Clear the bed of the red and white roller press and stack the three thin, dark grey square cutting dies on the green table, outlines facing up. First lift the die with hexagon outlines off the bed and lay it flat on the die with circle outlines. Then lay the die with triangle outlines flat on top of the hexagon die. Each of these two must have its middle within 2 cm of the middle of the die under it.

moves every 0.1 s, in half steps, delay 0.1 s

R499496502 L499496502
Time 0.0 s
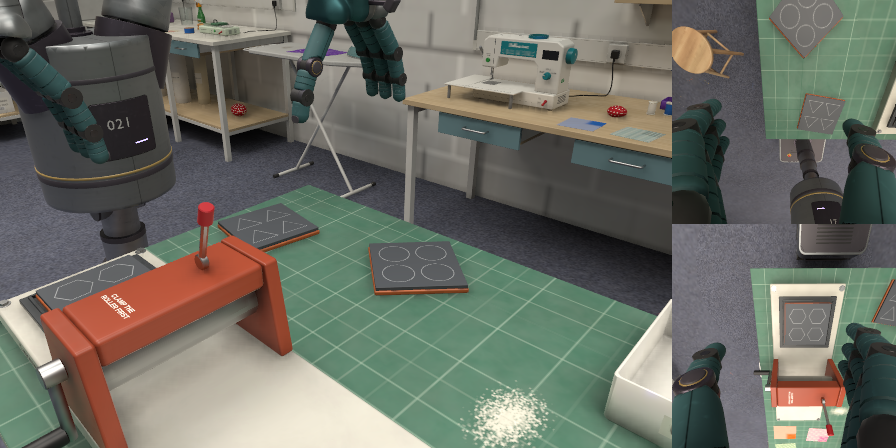C527 R385555414501600500571500571202t500381732i537616735m500616735r463616735e317407479 L500561510500600500429500430202t500620732i537383734m500383734r463383734e447409586

Li500497499r500497499
Li500483493r500483493
L498498504i500472487r500472487
R500496504 Li500464478r500464478
Li500474482r500474482
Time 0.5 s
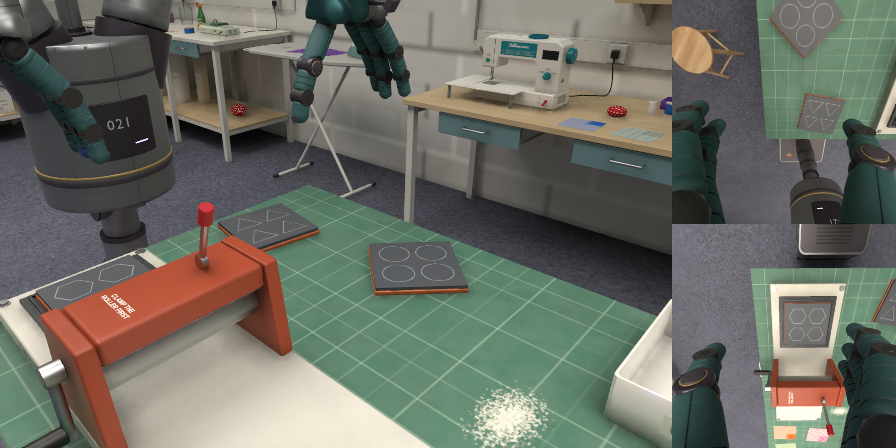C527 R385555414501600500571500571202t500381732i537616735m500616735r463616735e317407479 L500561510500600501429500430202t500620732i537360725m500383734r463360725e447409586

Li500481485r500481485
hold
hold
R496496500 L497498501t500499500m500501500
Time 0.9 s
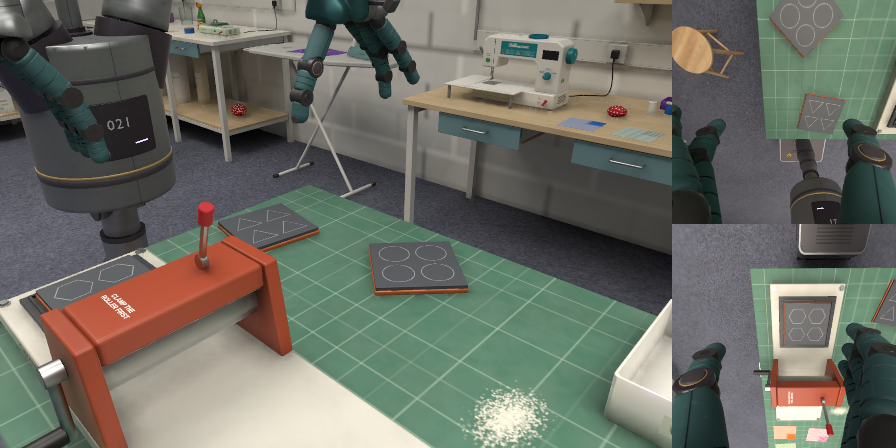C527 R385555414501600500571500571202t500381732i537616735m500616735r463616735e317407479 L500561510500600501429500430202t500620732i537337707m500383734r463337707e447409586

R484496491 L483502489499500497500t500494500m500506500
R471494481 L467508475500500496500t500489500m500512500
R456494471 L448514459500500496500t500489500m500512500
R444494463 L437518448498500495500t500491500m500511500
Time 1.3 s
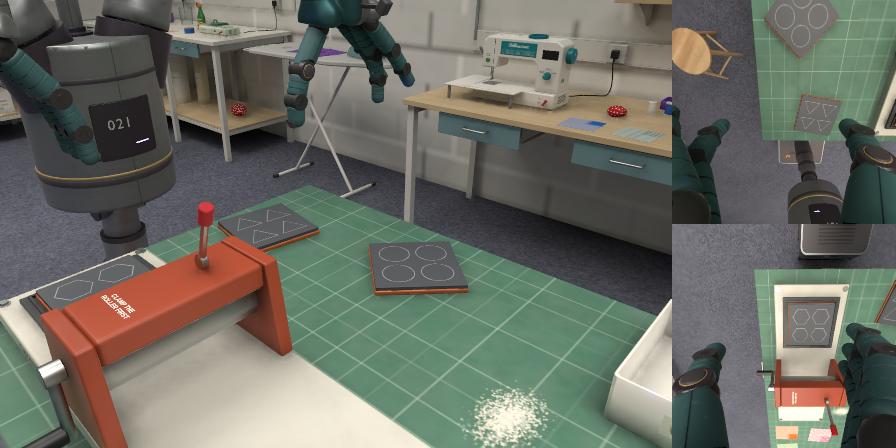C527 R382555411500600500571500571202t500381732i537616735m500616735r463616735e315407479 L496562507501600500429501430189t500611732i537336706m500393735r463336706e446409584

R432494456 L427522437t500493500m500511500
R425494451 L418524431497500497500t500494500m500511500
R422494448 L415526428t500494499m500510500
R422494448 L415526428494502498500t500493499m500504500e470518442
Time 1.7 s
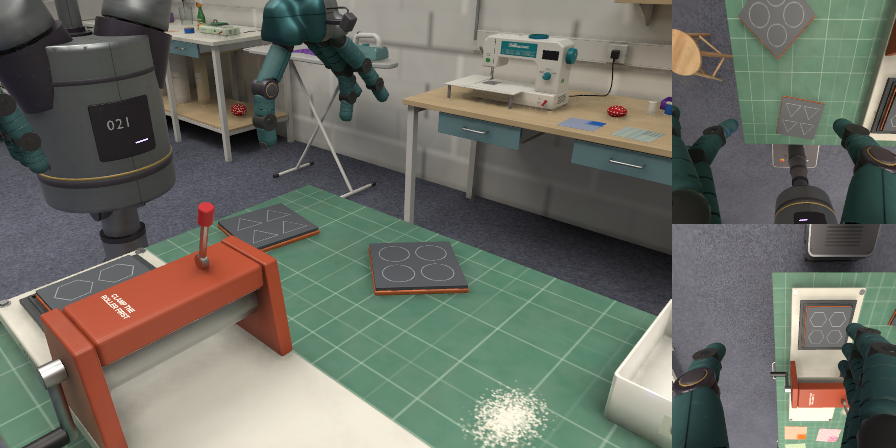C527 R368554401501600500570499571202t500381732i537616735m500616735r463616735e309408477 L480568493504600499430502429166t500602733i537336706m500407735r463336706e439410574

R422492448 L415528428494502498500t500492499m500503500e467520443
R424492449 L414528431494500498500t500497500m500501500e464522441
R426492449 L415526430494500498500t500497501i500504503m500513501r500504503e458524439
R427494452 L415526428495502496500t500501500i500500501m500501500r500499500e456526438
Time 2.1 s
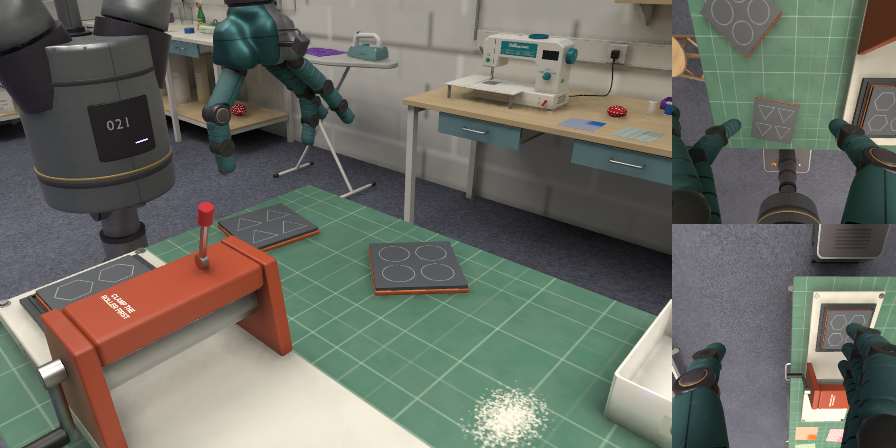C527 R351554390501600500570499571202t500381732i537616735m500616735r463616735e303410475 L463574477505600497430502429155t500595732i537336706m500411735r463336706e431413562

R433492457 L415526428495502496500t500498500m500499500r500499499
R444494463 L415526430t500496499m500494499
R458494471 L416526430494500498500
R467494480 L417526429493500497500
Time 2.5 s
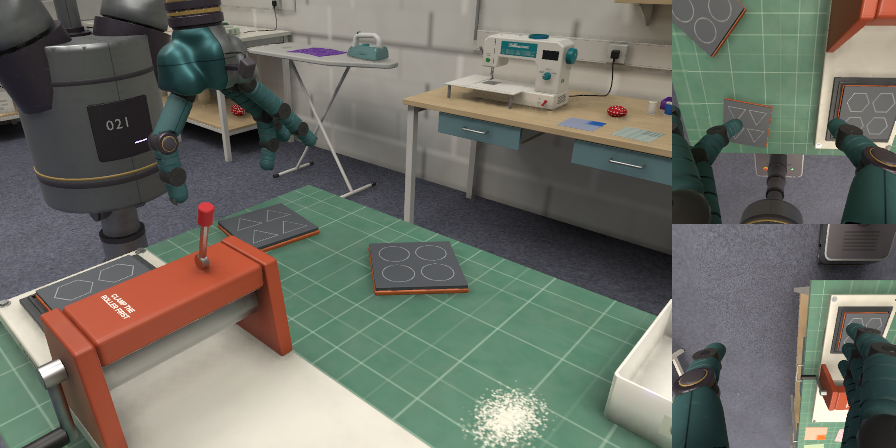C527 R338553380501600500570499571202t500381732i537616735m500616735r463616735e299413472 L445581462508600496429503429151t500592732i537336707m500413735r463336707e421418549

R479494489 L416526430
R487494495 L416526430494502498500
R494496500 L417526429493502497500e448546448
L415526428
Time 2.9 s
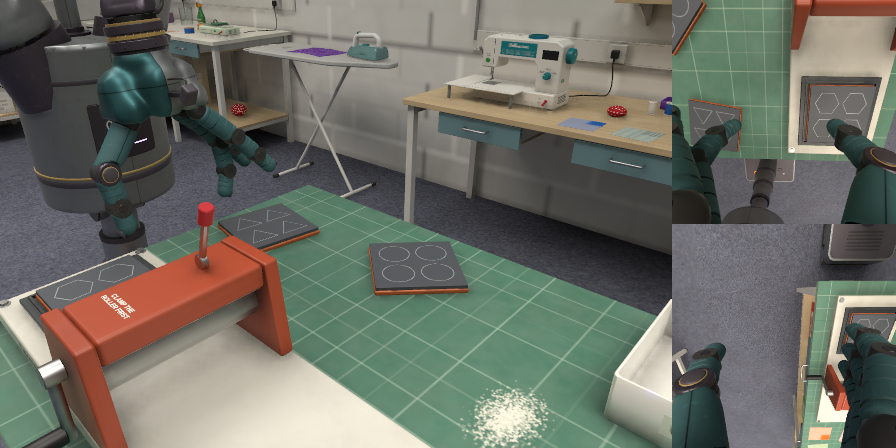C527 R334553377501600500571500571202t500381732i537616735m500616735r463616735e297415471 L428587446510599494429503429151t500591732i537336707m500411734r463336706e408426537

L416528430493500497500
L419530434
L430530440493502497500
L444528453493502497500
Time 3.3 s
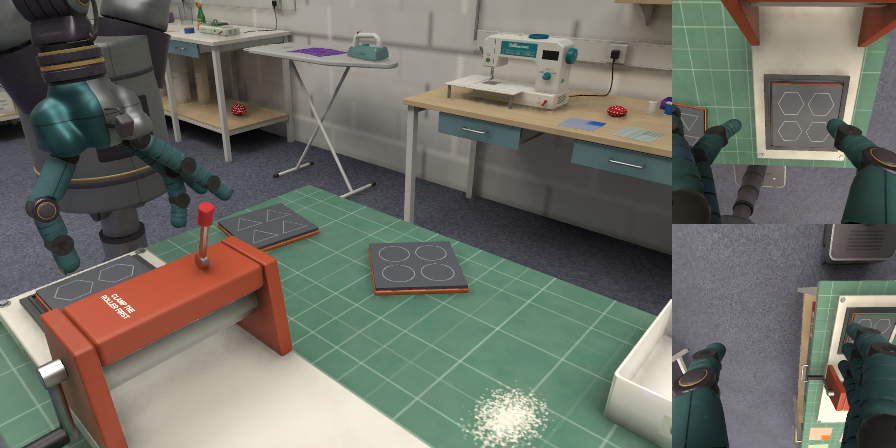C527 R334553377501600499571500571202t500381732i537616735m500616735r463616735e297414471 L411594431512599492430503429151t500591732i537336707m500411734r463336706e396436527

L464530472
R500494504 L480526485494500500500
L495518496
L499506502
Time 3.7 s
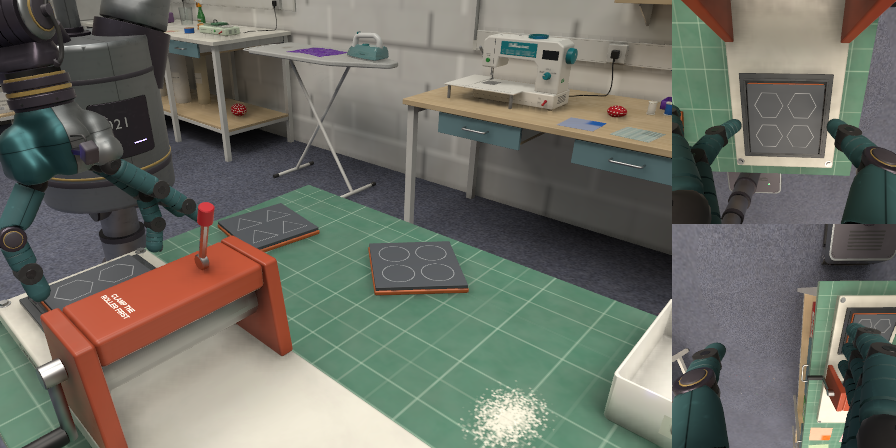C527 R334553377500600499571500571202t500381732i537616735m500616735r463616735e297414471 L404600425513599490430503429151t500591732i537336707m500411734r463336706e388444521

L500500504
hold
L501496503498500499500
hold
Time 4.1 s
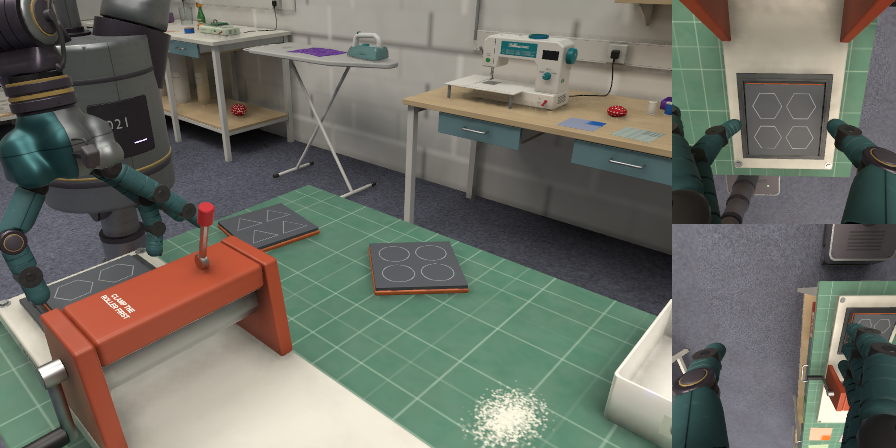C527 R334553377500600499571500571202t500381732i537616735m500616735r463616735e297414471 L404601425513599489430501429151t500591732i537336707m500411734r463336706e388444521

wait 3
R500494504 L498494504
R500492506 L500492506
R501492507
hold
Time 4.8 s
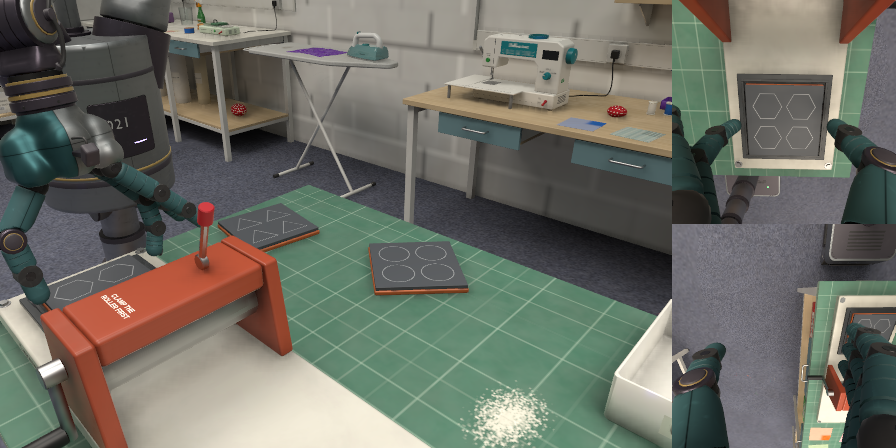C527 R334553377500600499571500571202t500381732i537616735m500616735r463616735e297414471 L404601425513598489430501429151t500591732i537336707m500411734r463336706e388443522

R500494504
hold
L498498504
L497514507500502500500
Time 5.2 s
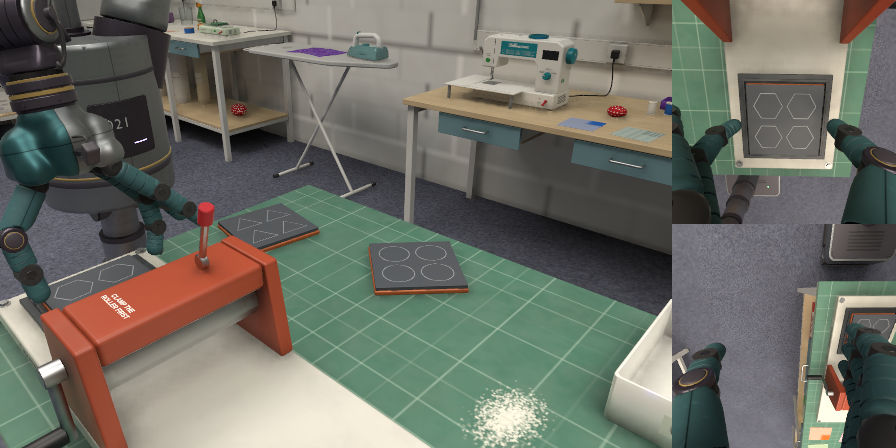C527 R334552377500600499571500571202t500381732i537616735m500616735r463616735e297414471 L404601425513598489430501429151t500591732i537336707m500411734r463336706e388443522

L496536514e507530488
L496546514
L499540508
L500524504
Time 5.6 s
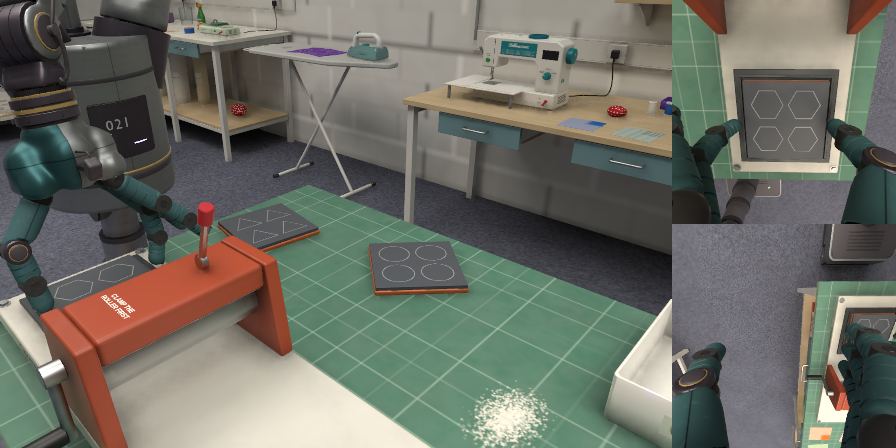C527 R334552378500600499571500571202t500381732i537616735m500616735r463616735e297414471 L403607426513599489429502430151t500591732i537336707m500411734r463336706e388447520

L502516505
Lt500499501m500501500
L502508505
Lt500498501m500502501
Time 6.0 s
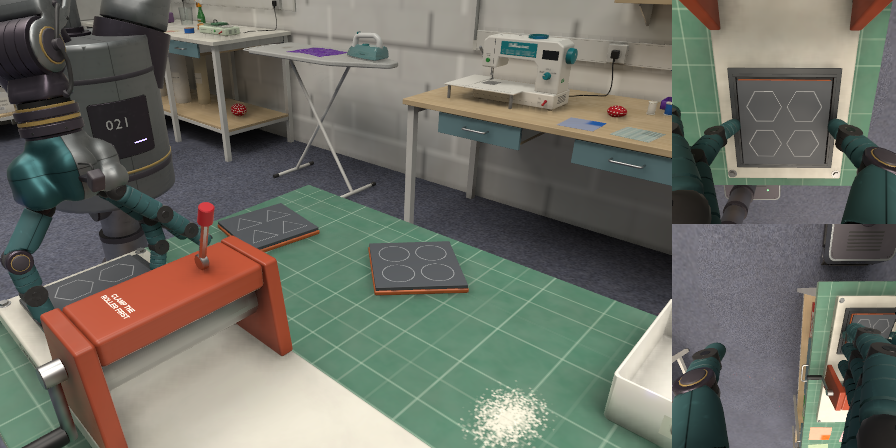C527 R334552378500600499571500571202t500381732i537616735m500616735r463616735e297414471 L403610426513598488429501430153t500592731i537336707m500410734r463336706e389449519

hold
Lt500496501m500508501r500500501
Lt500485502i500506505m500525502r500505504
L501510507t500474501i500510508m500542499r500510508
Lt500468501i500510508m500549498r500510508
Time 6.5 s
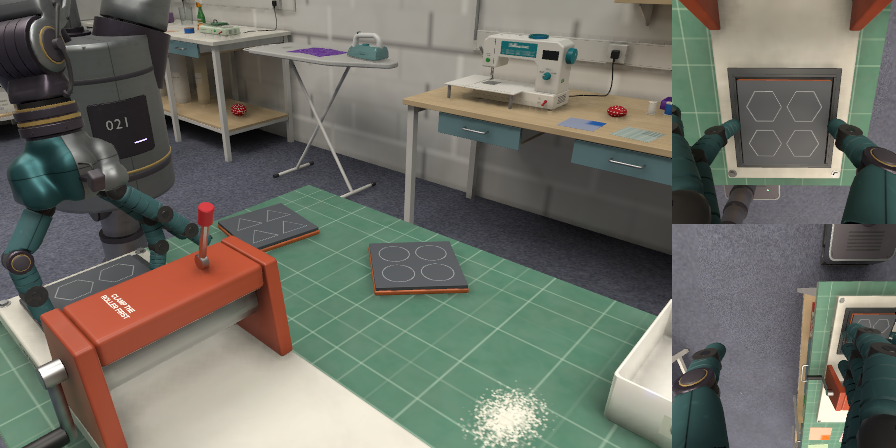C527 R334552378500600499571500571202t500381732i537616735m500616735r463616735e297414471 L403610426513598488429501430151t500591732i537338708m500412734r463337708e389449519

L502512505t500468500i500510508r500510508
Lt500467500i500510507m500548497r500510507
Li500511507m500549497r500511507
Lt500468500i500511507r500511507
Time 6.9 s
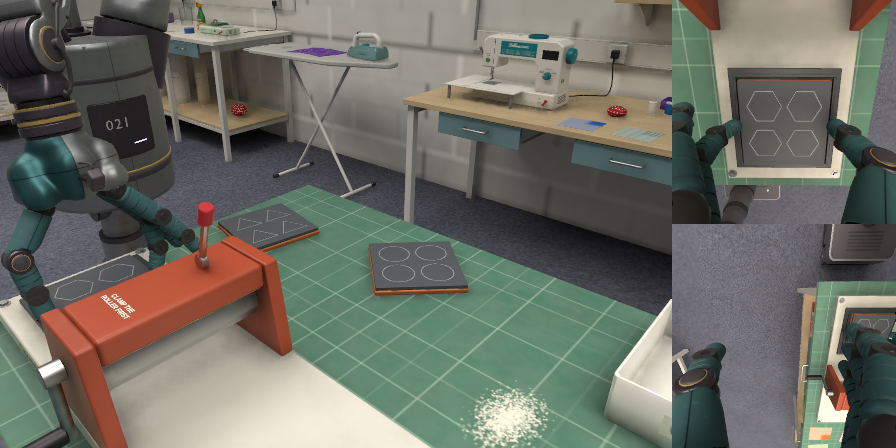C527 R334552378500600499571500571202t500381732i537616735m500616735r463616735e297414471 L403610426513598488429501430149t500590732i537351719m500413734r463351718e388449519

L503514508i500511506r500511506
Li500511506r500511506
Li500511506r500511506
Li500510505r500508505
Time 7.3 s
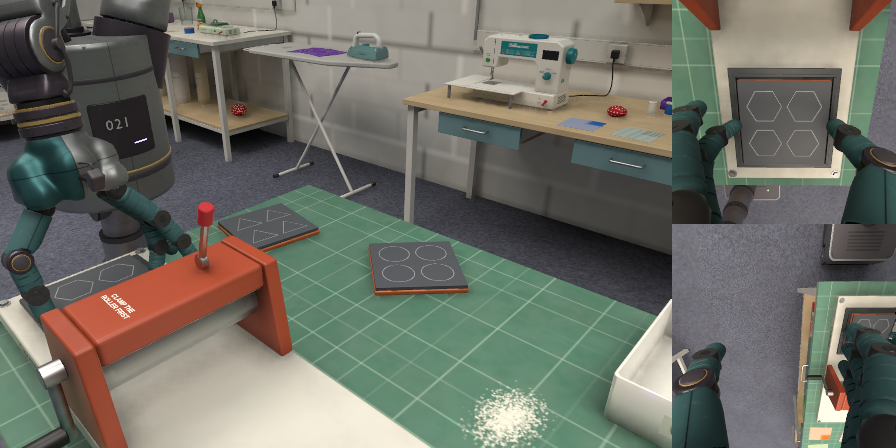C527 R334552378500600499571500571202t500381732i537616735m500616735r463616735e297414471 L403610426513598488429501430149t500590732i537365727m500413734r463365726e388449519

Lr500508504
hold
hold
hold
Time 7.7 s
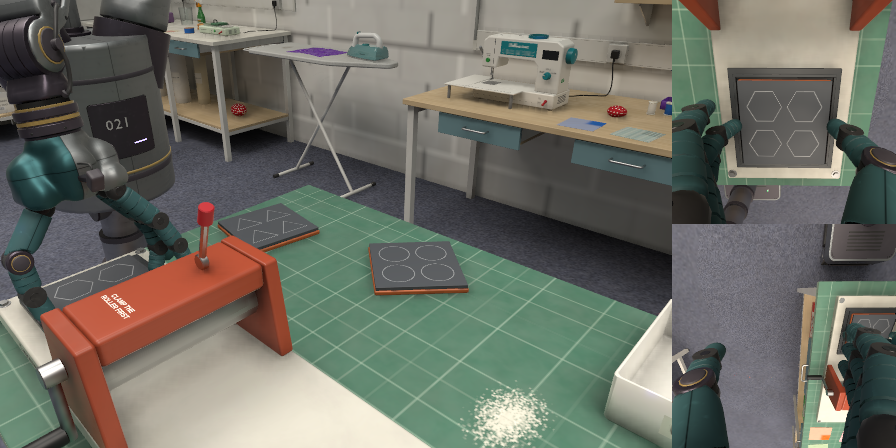C527 R334552378500600499571500571202t500381732i537616735m500616735r463616735e297414471 L403610426513598488429501430149t500590731i537375732m500413734r463375732e388449519

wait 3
L503508508
L503502508
L504500506
L502496505
L501488507
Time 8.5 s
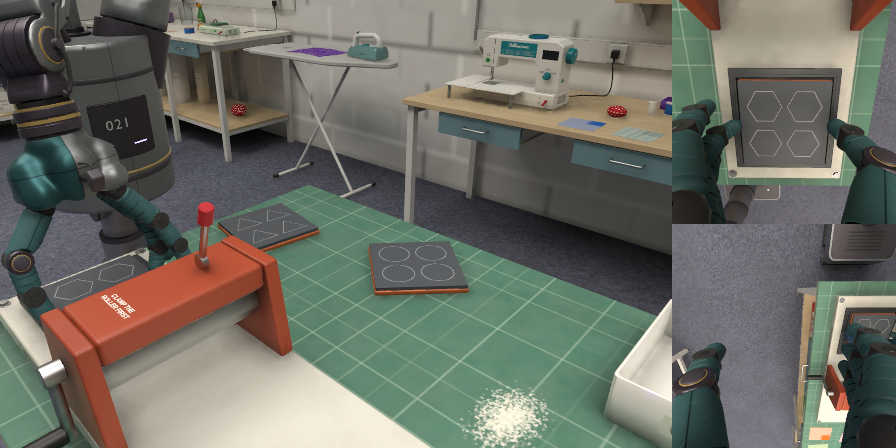C527 R334552377500600499571500571202t500381732i537616735m500616735r463616735e297414471 L403610426513598488429501430149t500591731i537375732m500414734r463375732e388449519

L501480507
L502464505
L501452503
L499444502
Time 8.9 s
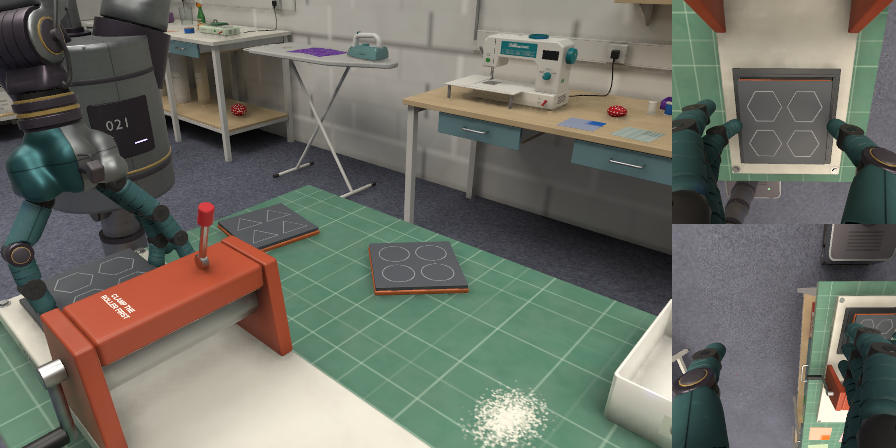C527 R334552377500600500571500571202t500381732i537616735m500616735r463616735e297414472 L403606427513598488429501430149t500590731i537375732m500414734r463375732e388446521

L499446502
L499464502
hold
hold
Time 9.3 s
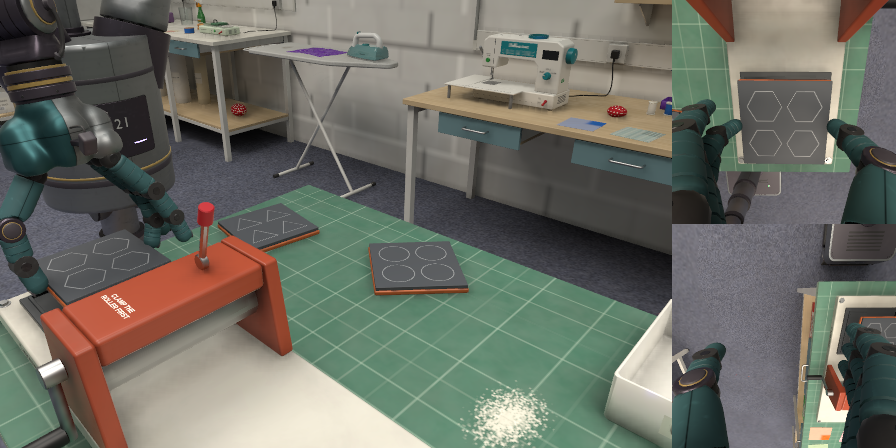C527 R334552378500600500571500571202t500381732i537616735m500616735r463616735e297414471 L403598426513598488429501430149t500590731i537375732m500414734r463375732e388440523

hold
L518494514500506500500
L538496524500510500500
L563498537500514500500
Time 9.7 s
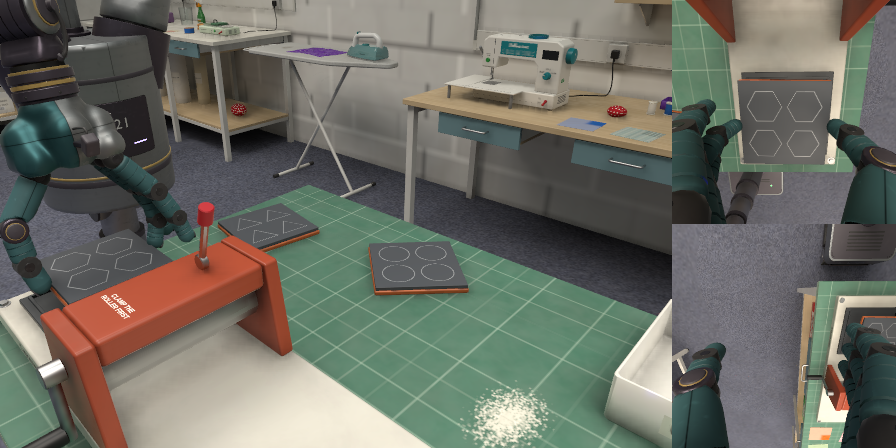C527 R334552377500600500571500571202t500381732i537616735m500616735r463616735e297414471 L406598428513598489427502431149t500590731i537375732m500414734r463376732e389440523

R502496505 L575498542499516502500e571492517
L590498549499518502500e586492523
L599498552500518500500e589494526
L604500552502518501500
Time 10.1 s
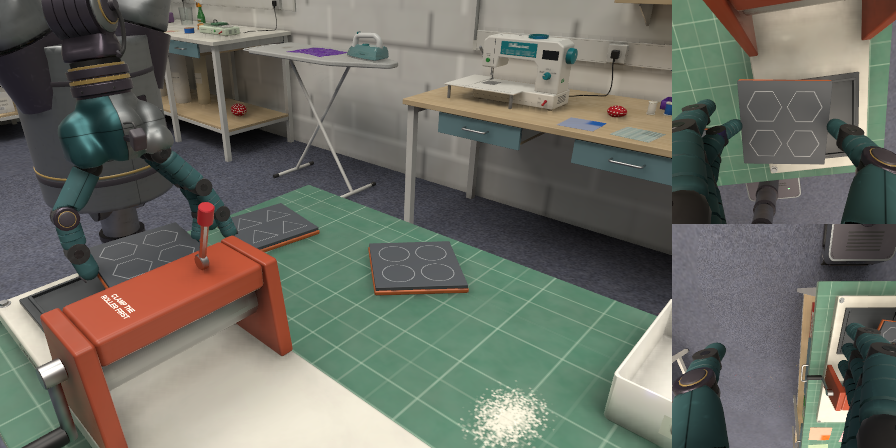C527 R334552378500600500571500571202t500381732i537616735m500616735r463616735e297414471 L422599436512598486419501441149t500590731i537375732m500414734r463376732e401436528

L605498550502516501500
R498496504 L605500548501516503500
L606500547500516500500
L610500544500516500500
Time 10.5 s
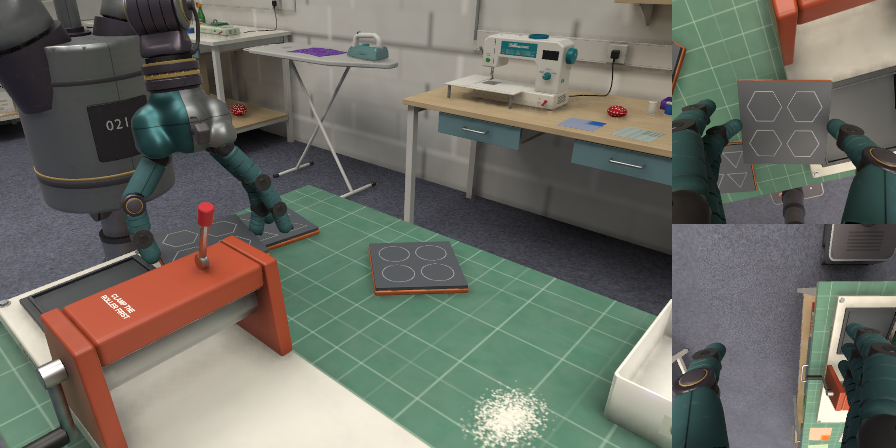C527 R334552378500600500571500571202t500381732i537616735m500616735r463616735e297414471 L443600445509598485412501453149t500590731i537375732m500414734r463376732e420434536

L609500539500516500500
L610500537502516501500e593532541
L612500534500516500500
L613500530499516502500
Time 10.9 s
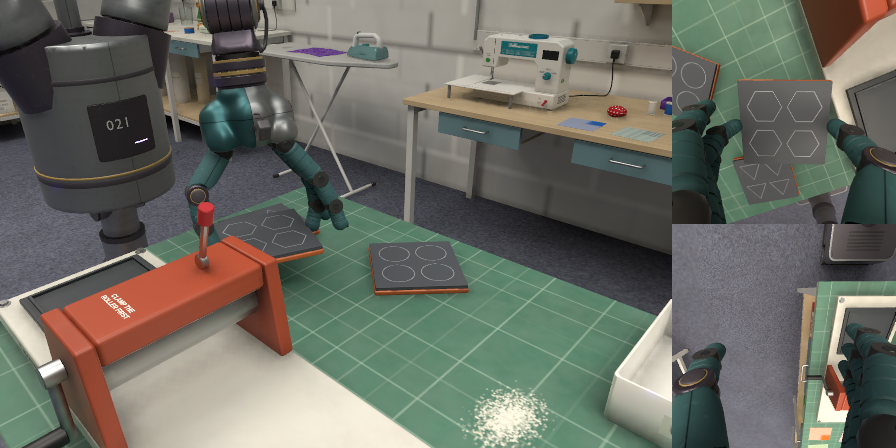C527 R334552378500600499571500571202t500381732i537616735m500616735r463616735e297414471 L466601453507599485406502465149t500590731i537375732m500414734r463376732e437437544

L612500527499516502500
L614500524498516499500
L613500519498516499500
L613502515498516499500
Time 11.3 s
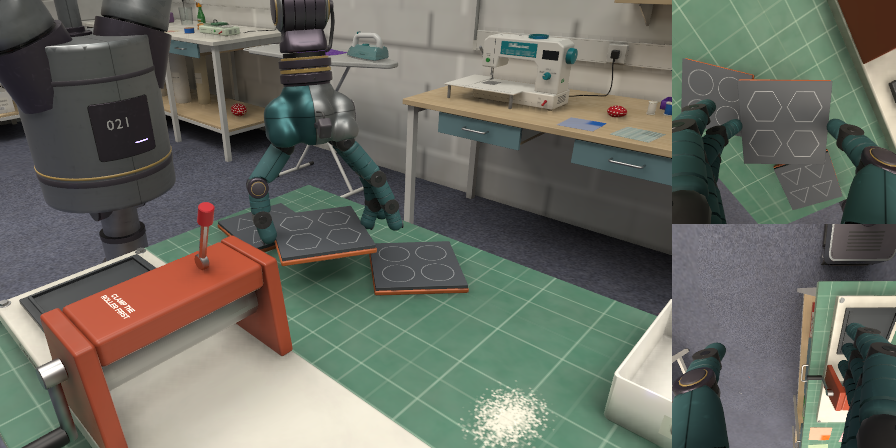C527 R334552378500600499571500571202t500381732i537616735m500616735r463616735e297414471 L489602457505599484402501478149t500590731i537375732m500414734r463376732e454445553

L615502511498516499500
L614504507498516499500
L612510506496516498500
L601522508497514497500
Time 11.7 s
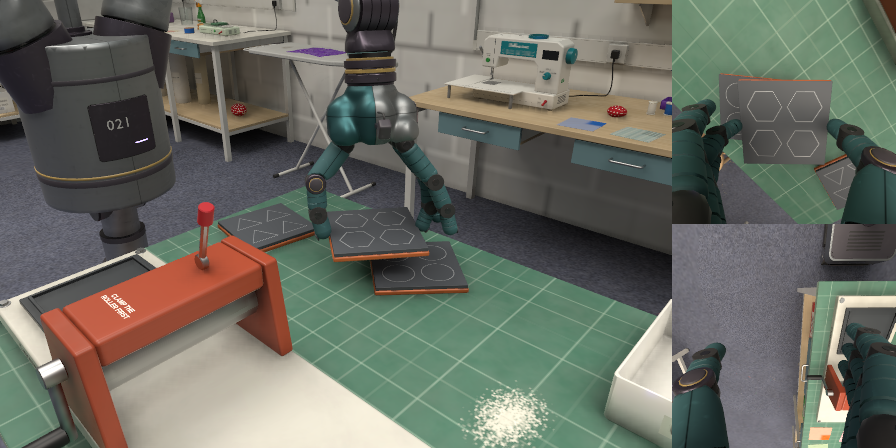C527 R334552378500600499571500571202t500381732i537616735m500616735r463616735e297414471 L513604459501599484400500491149t500590731i537375732m500414734r463376732e465459559

L584532507497510497500
L553540503
L530542502
L509534499
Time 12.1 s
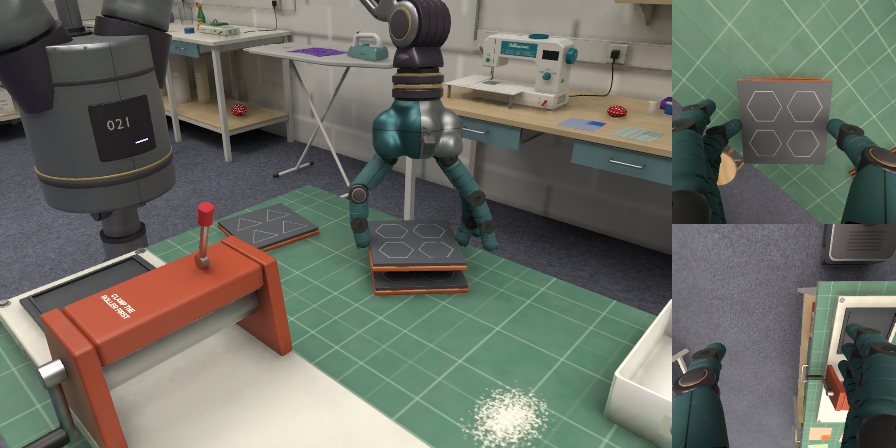C527 R334552378500600499571500571202t500381732i537616735m500616735r463616735e297414471 L529611460499599484400499498149t500590731i537375732m500413734r463376732e471478559

L502522501
L497514501
L497514503e500524500
L497508503499500497500e502522496
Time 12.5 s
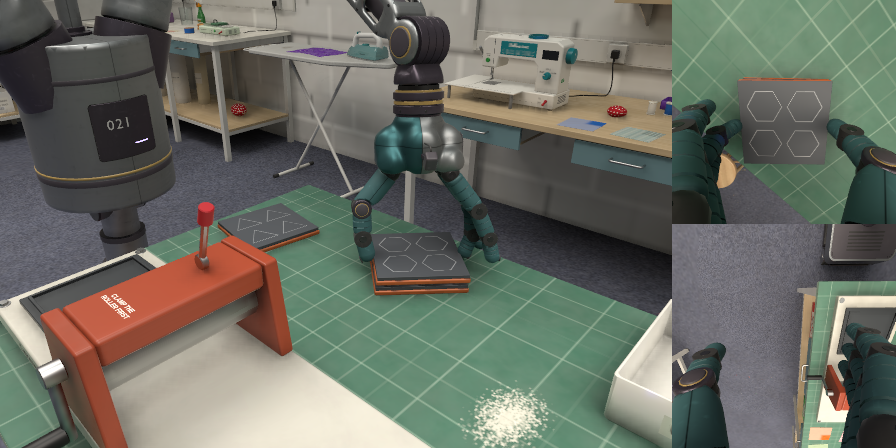C527 R334552378500600499571500571202t500381732i537616735m500616735r463616735e297414471 L529617459501599483400500497149t500590731i537375732m500413734r463376732e471482558

hold
L498502504
hold
L498504504500502500500t500476501m500537499
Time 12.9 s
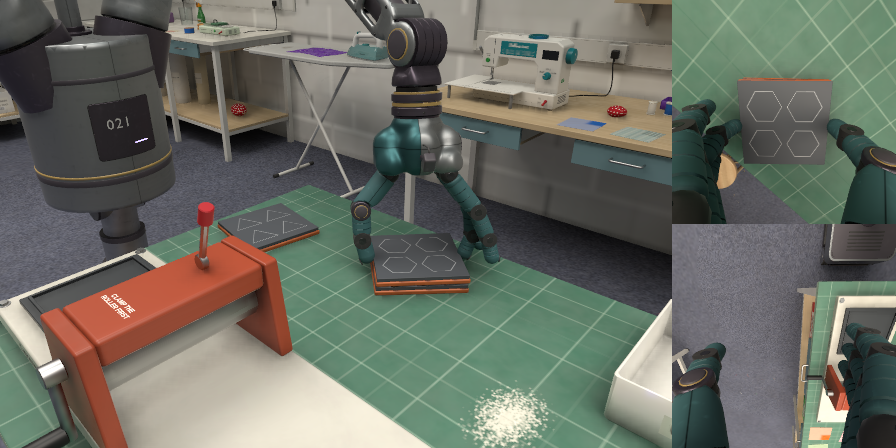C527 R334552378500600499571500571202t500381732i537616735m500616735r463616735e297414471 L529617459501598483400501497149t500590731i537375732m500413734r463376732e471483558

Lt500492501m500512501
Lt500501500m500499500
Lt500501500m500499500
Lt500501500m500499500
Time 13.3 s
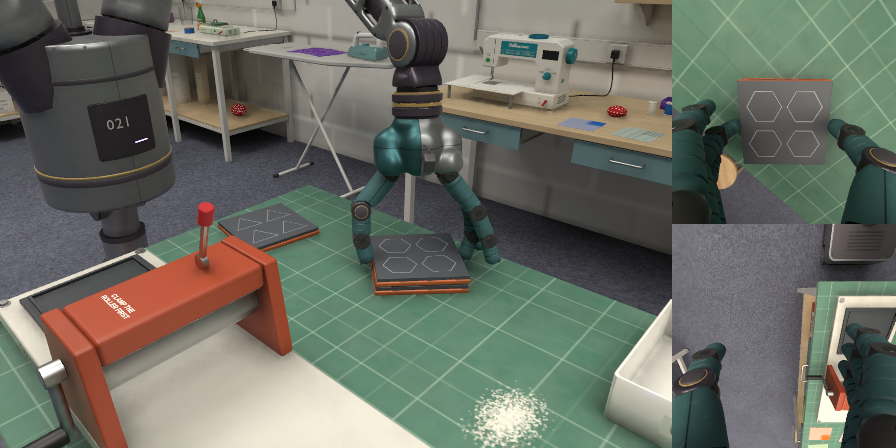C527 R334552378500600499571500571202t500381732i537616735m500616735r463616735e297414471 L530617459501598483400501498153t500592731i537375732m500411734r463376732e471483558

Lt500502501m500499501
Lt500507501i500493497m500494501r500493497
Lt500512501i500479488m500488501r500479489
Li500474485m500491500r500478488
